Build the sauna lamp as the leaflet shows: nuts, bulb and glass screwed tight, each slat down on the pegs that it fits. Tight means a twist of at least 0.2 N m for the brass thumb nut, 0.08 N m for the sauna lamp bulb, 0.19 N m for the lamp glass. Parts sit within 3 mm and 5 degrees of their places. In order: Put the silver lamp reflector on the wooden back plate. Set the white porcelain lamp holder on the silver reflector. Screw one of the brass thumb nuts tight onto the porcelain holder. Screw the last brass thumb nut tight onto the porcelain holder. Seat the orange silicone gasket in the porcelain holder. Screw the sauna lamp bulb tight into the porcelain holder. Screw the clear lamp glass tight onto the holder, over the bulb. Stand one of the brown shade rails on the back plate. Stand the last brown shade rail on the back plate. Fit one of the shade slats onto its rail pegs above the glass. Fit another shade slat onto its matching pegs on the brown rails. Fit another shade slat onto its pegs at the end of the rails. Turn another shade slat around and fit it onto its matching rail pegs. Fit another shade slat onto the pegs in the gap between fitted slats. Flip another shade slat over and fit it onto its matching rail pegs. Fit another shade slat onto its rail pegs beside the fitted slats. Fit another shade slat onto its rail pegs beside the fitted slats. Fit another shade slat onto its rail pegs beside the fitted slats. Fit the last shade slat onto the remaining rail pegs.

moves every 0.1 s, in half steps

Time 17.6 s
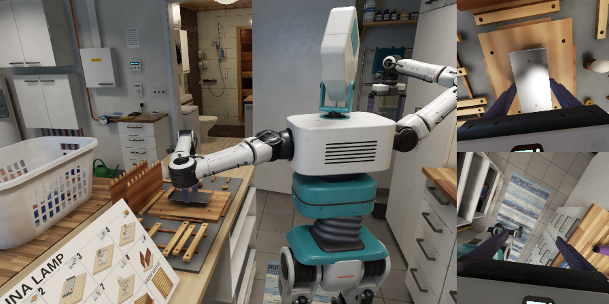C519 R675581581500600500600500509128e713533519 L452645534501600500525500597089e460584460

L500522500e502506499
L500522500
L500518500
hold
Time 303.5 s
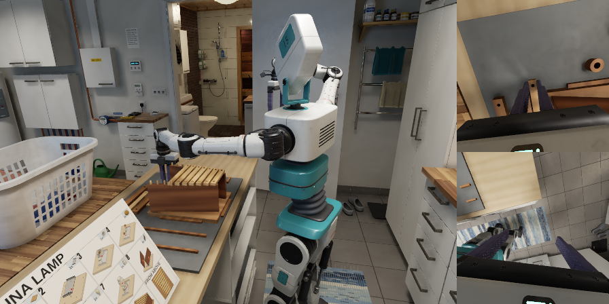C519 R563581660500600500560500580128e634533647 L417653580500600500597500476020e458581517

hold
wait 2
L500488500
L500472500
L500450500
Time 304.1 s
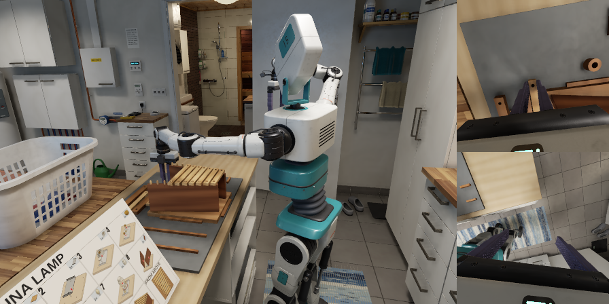C519 R563581660500600500560500580128e634533647 L417651580500600500597500476020e457580517

L501428502
L505406496
L509394493
L516392488
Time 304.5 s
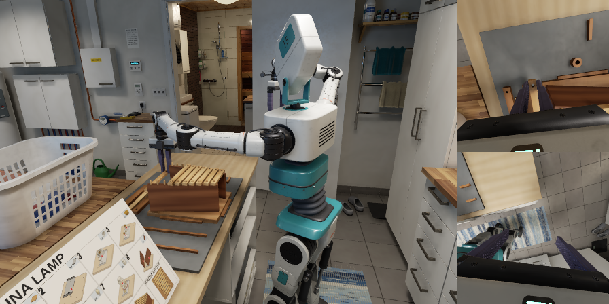C519 R563581660500600500560500580128e634533647 L418631580499600501597501476020e457571515

L522394483
L532402473
L544416463
L562446449e493466432
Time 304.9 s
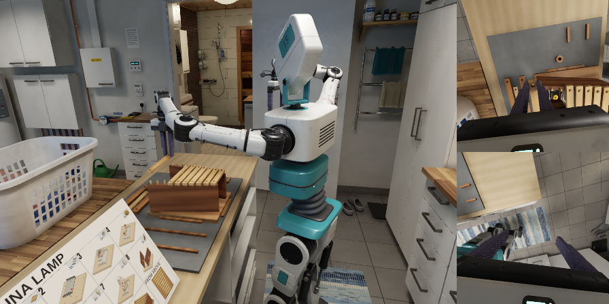C519 R563581660500600500560500580128e634533647 L425609574499600501597501476020e456561507

L574480439e496466414
L570514443498502497500e500480419
L557532456e499502440
L533536477e498512466
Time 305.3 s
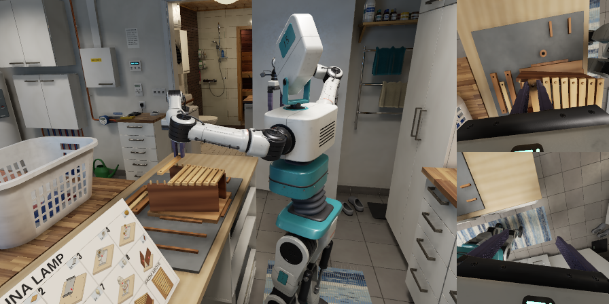C519 R563580660500600500560500580128e634533647 L439609562499600500597501475020e456557490

L512530493
L503518498
hold
hold
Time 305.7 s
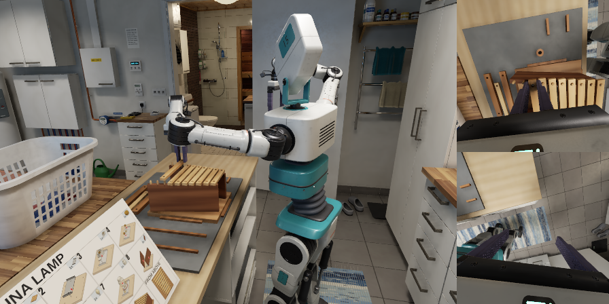C519 R563581660500600500560500580128e634533647 L441614561500600500597500475020e456559488

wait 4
L500502500
hold
L500508500
L500514500
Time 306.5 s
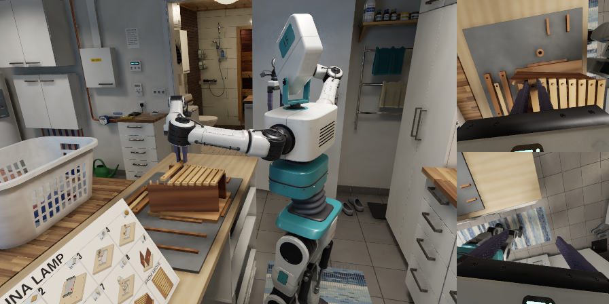C519 R563581660500600500560500580128e634533647 L441614561500600500597500475020e455559488

L500516500
L500514500
hold
hold
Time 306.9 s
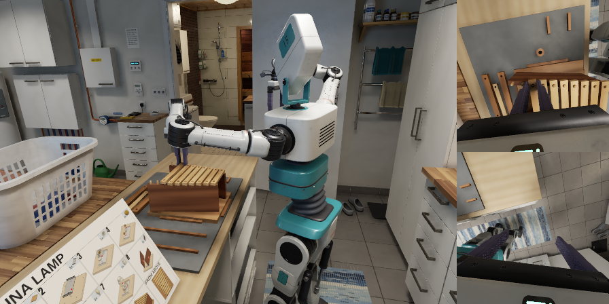C519 R563581660500600500560500580128e634533647 L441617561500600500597500475020e455560488

hold
L498500501500500500514
L498500501500500500504
hold
hold
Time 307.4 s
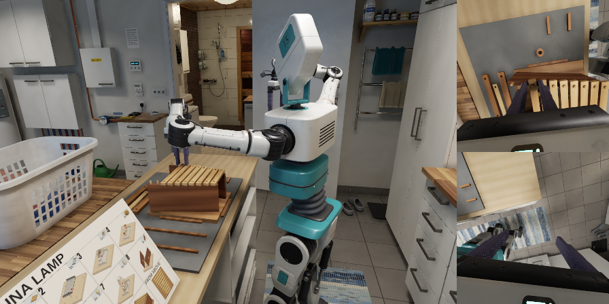C519 R563581660500600500560500580128e634533647 L441617561500600500597500475030e455561488

hold
hold
hold
hold
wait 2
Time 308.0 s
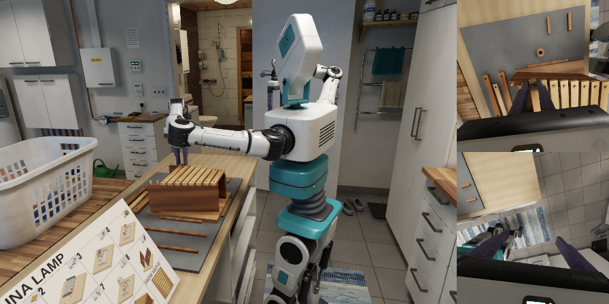C519 R563581660500600500560500580128e634533647 L441617561500600500597500475024e455560488

L499490498
L495478494500504500500
L480478485500528500500
L466486473500556500505
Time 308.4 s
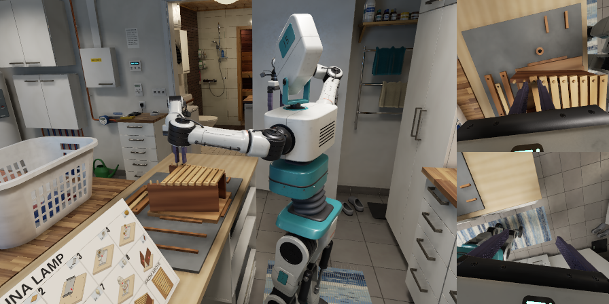C519 R563581660500600500560500580128e634533647 L439614559500600500594500466024e455560487

L453494463500578500500
L444500455500590500503
L440508453500594500500
L439514454500596500500
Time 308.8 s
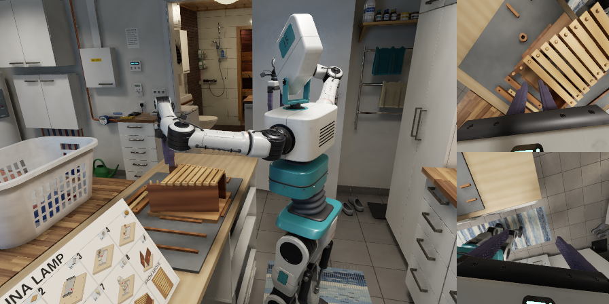C519 R563581660500600500560500580128e634533647 L427614550500600500554500416029e456562482

L437522453501596502500
L436530451500596503500
L438538450500596503500
L439546451500598500500e500512487
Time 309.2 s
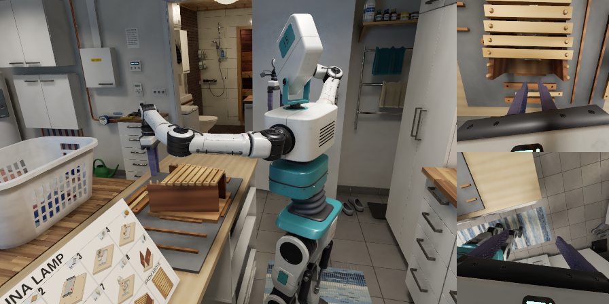C519 R563581660500600500560500580128e635533647 L413620539500600500483500402027e456566478

L437548453500596500500
L437550453500596503505
L439552451500596503500
L439552451501596502500
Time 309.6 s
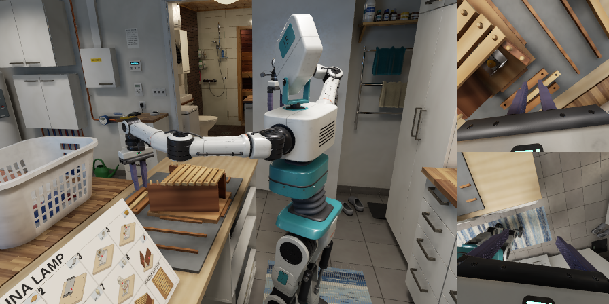C519 R563581660500600500560500580128e635533647 L399631528500600500421500439027e455570478

L440550456501596502500
L441548457500592503497
L449544461498582501500
L458542469498568501500
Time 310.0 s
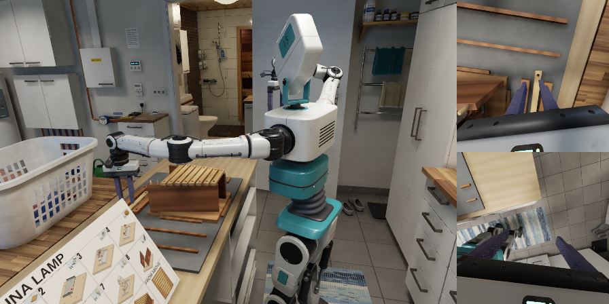C519 R563581660500600500560500580128e635533647 L387642518501600500400501503032e454574485

L474536483500540503500
L489528493500514503500
L497514500
L498504501
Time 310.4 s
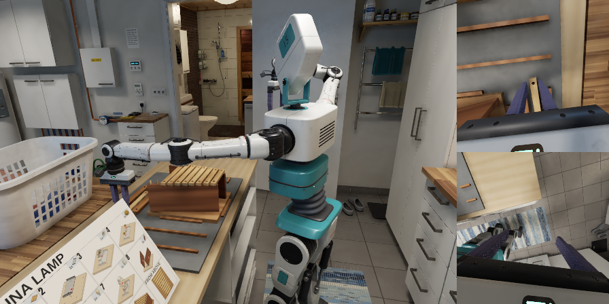C519 R563580660500600500560500580128e634533647 L384649515500600500402500521029e454577489

hold
hold
hold
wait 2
L500508500
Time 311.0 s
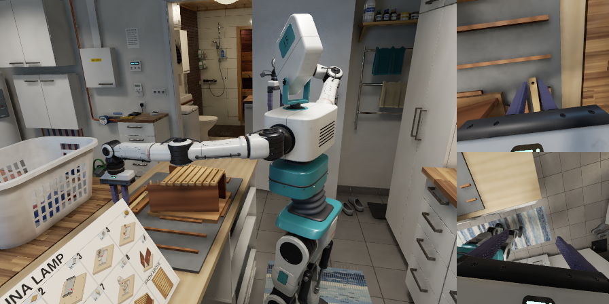C519 R563581660500600500560500580128e634533647 L383649515499600500402499521029e454577488

L500518500
L498522501
L498522501
hold
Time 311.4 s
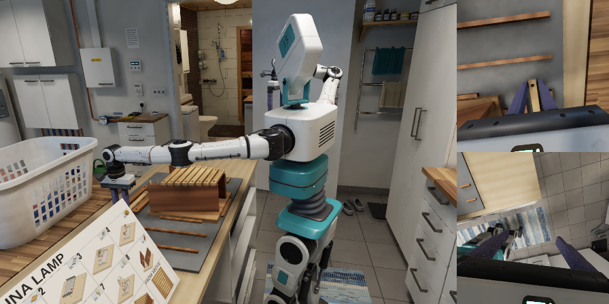C519 R563581660500600500560500580128e634533647 L383653515500600500402500521029e454579490

hold
L500500500500500500480
hold
hold
hold
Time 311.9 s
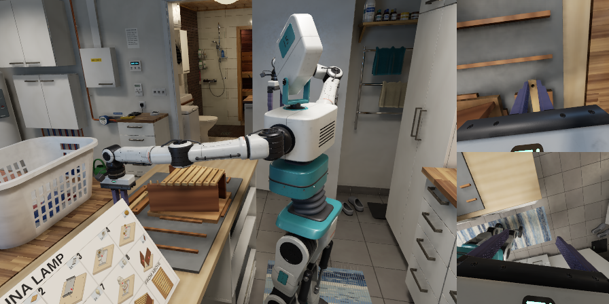C519 R563581660500600500560500580128e634533647 L383653515500600500402500521020e454580490

hold
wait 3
L500486500
L503468500
L511440501
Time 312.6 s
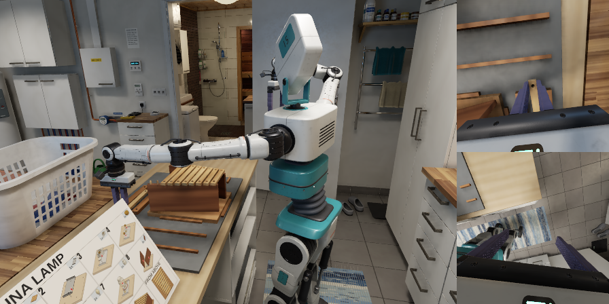C519 R563581660500600500560500580128e634533647 L383650515499600500402500521020e454578489

L526416500
L546404500502502499500
L567404501
L577404501500502497500
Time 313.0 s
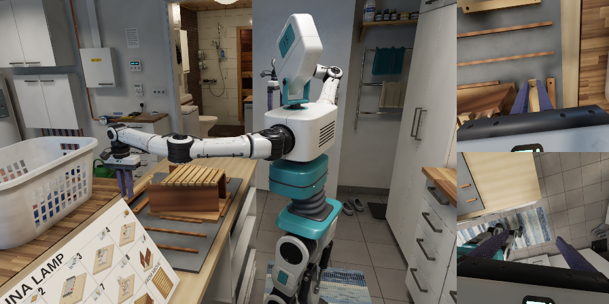C519 R563581660500600500560500580128e634533647 L393630516499600500402499522020e456570474

L579404504
L585412505500502497500
L591426502e519476457
L587460501499502496500
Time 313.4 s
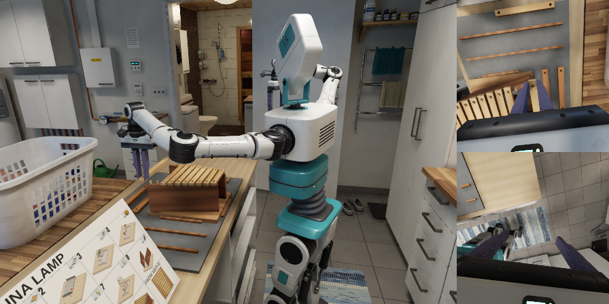C519 R563581660500600500560500580128e634533647 L411611516498600500403498524020e461564462

L575494502499502496500
L545518503
L517526502
L504520502
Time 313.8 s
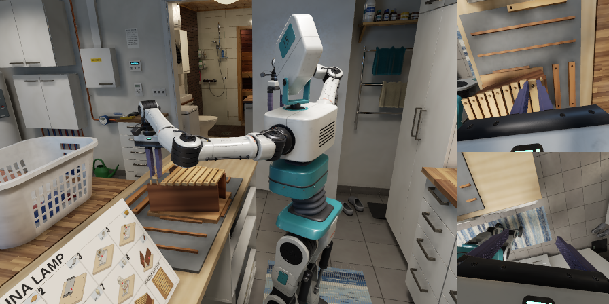C519 R563580660500600500560500580128e634533647 L422612517500600500403500524020e463566457

hold
hold
hold
L500500500
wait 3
L499502498
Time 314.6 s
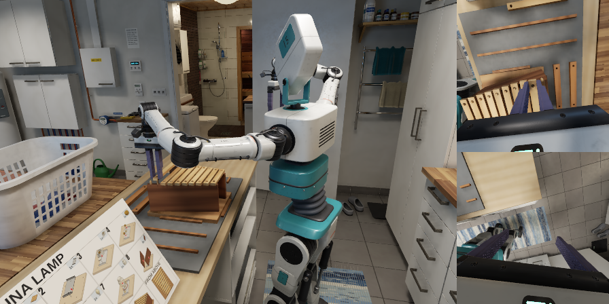C519 R563581660500600500560500580128e634533647 L422613517500600500403500524020e463566457

L499508498
L500514500
L500516500
L502516499
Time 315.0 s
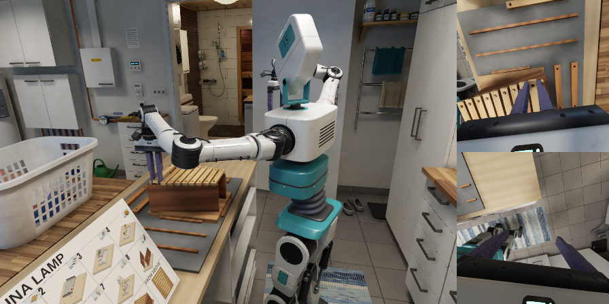C519 R563581660500600500560500580128e634533647 L422616516500600500403500524020e463567457

hold
L500502500
hold
hold
L500500500500500500515
L500500500500500500504
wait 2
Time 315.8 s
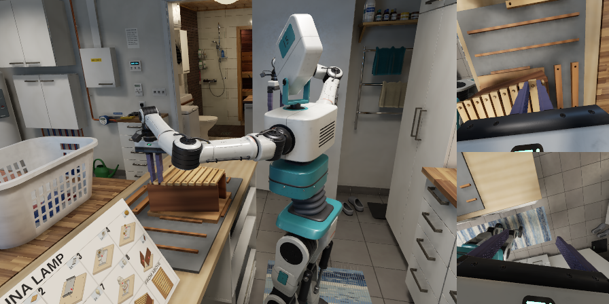C519 R563581660500600500560500580128e634533647 L422617516500600500403500524027e464567456

hold
hold
hold
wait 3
L499490498
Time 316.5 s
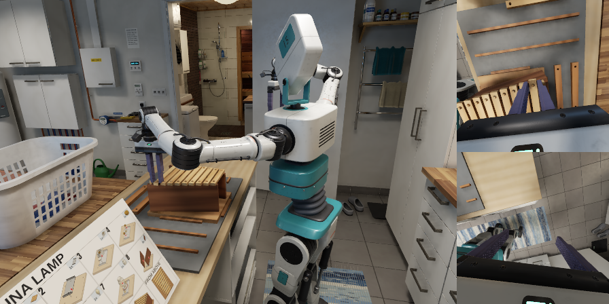C519 R563581660500600500560500580128e634533647 L422617516500600500403500524024e464567456

L497478492500496500505
L486478473500480500500
L474486447500460500504
L462498423500440500500
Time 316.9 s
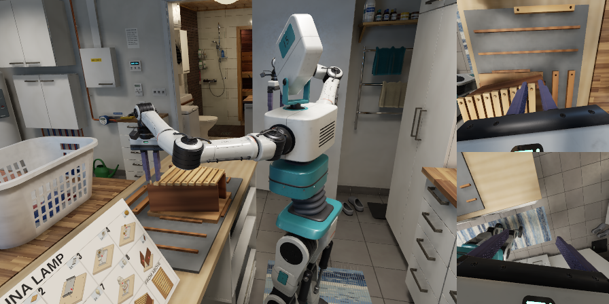C519 R563581660500600500560500580128e634533647 L419613510500600500400500509029e465567454

L456510408500430500500
L454526406500432500500
L454538409498436501500
L457550412498438501505
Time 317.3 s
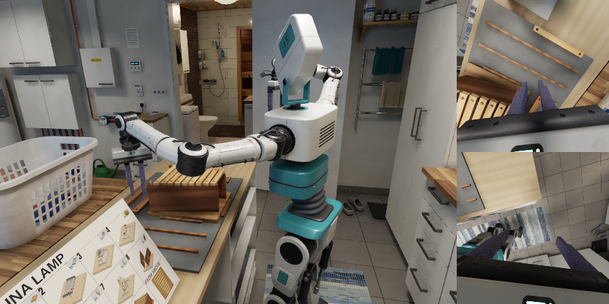C519 R563581660500600500560500580128e634533647 L409618490500600500410500457028e469570448

L457560416498440501500
L459562418498442501500
L460562420500442503503
L460562420500442503500
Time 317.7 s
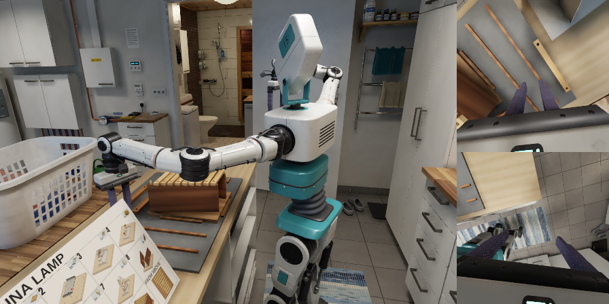C519 R563581660500600500560500580128e634533647 L400632471500600500438500421033e470573446

L461562421500444500500e493504511
L467558435500450500500
L471550449500460503500
L482540471500478503500
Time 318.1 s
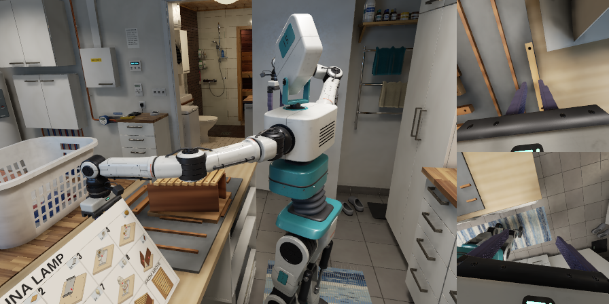C519 R563581660500600500560500580128e635533647 L393645456501600501473501404031e467574449

L493528491
L499514498498500501500
L500504500498500501500
hold
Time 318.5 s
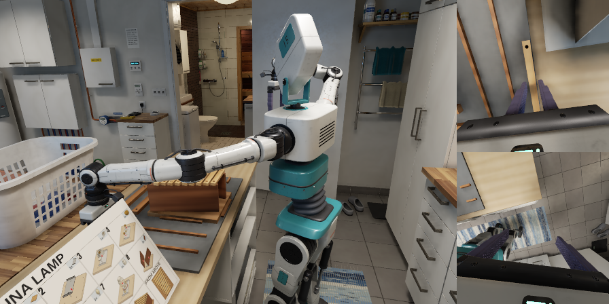C519 R563581660500600500560500580128e634533647 L392649454500600500476500403031e467576450

hold
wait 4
L498502501
L498506504
L498512504
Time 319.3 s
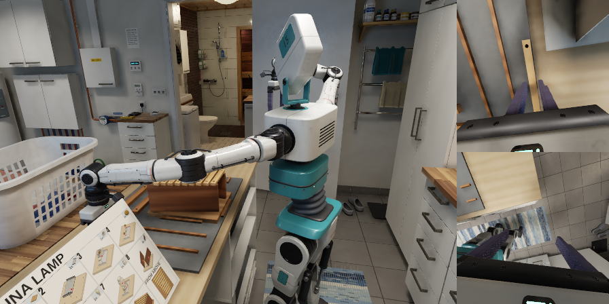C519 R563581660500600500560500580128e634533647 L392649455500600500476500403031e467576450

L498518501
L500520500
L500518500
hold
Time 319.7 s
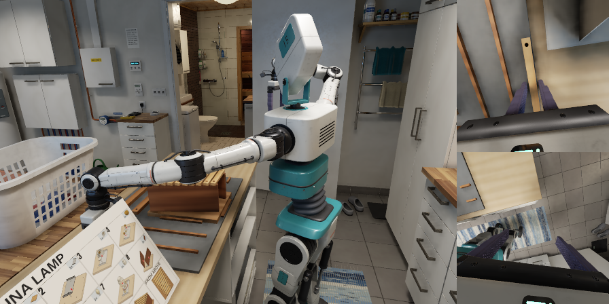C519 R563581660500600500560500580128e634533647 L392653455500600500476500403031e466577451

hold
L500500500500500500478
hold
hold
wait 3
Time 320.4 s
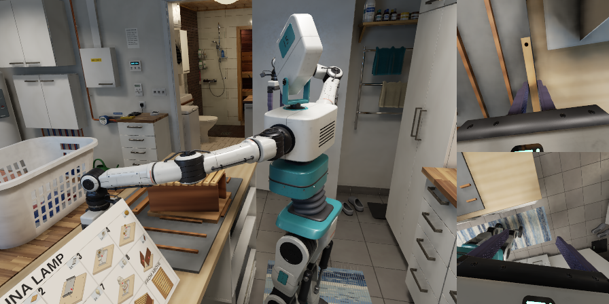C519 R563581660500600500560500580128e634533647 L392653455500600500476500403020e466577451

hold
hold
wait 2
L501488502
L502472506500498500500
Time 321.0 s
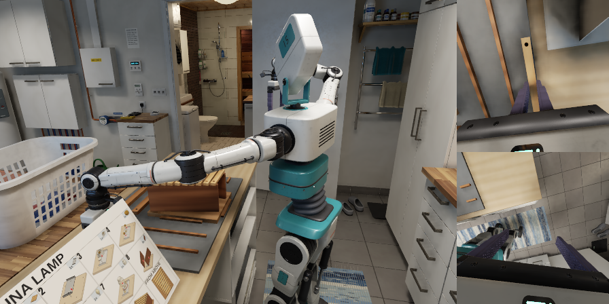C519 R563581660500600500560500580128e634533647 L392652455500600500476500403020e467577451

L508450519500490500500
L513430536500480500500
L518414549499474498500
L521408560500470497500
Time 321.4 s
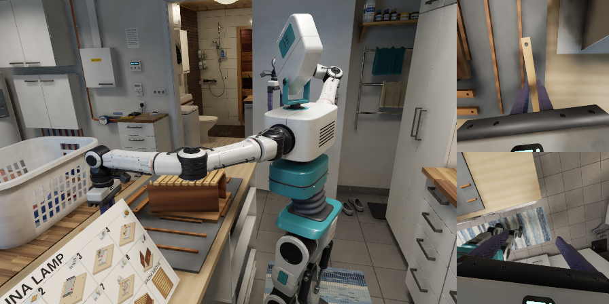C519 R563581660500600500560500580128e634533647 L395635464499600500492500400020e468573448

L523408566502468499500
L524410570502468499500
L528420577499466498500
L531432588499460498500e486474524
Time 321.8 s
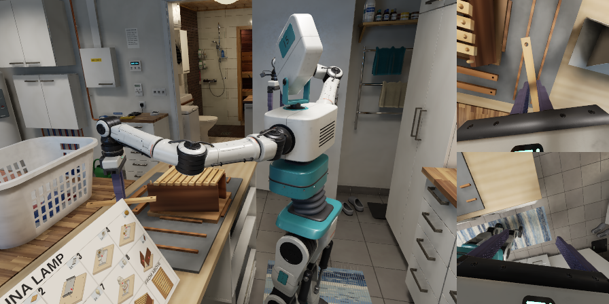C519 R563581660500600500560500580128e634533647 L401616480499600500519500402020e467569450

L532448597502450499500
L535462602502442499500
L538478607502440499500
L538490610502440499500
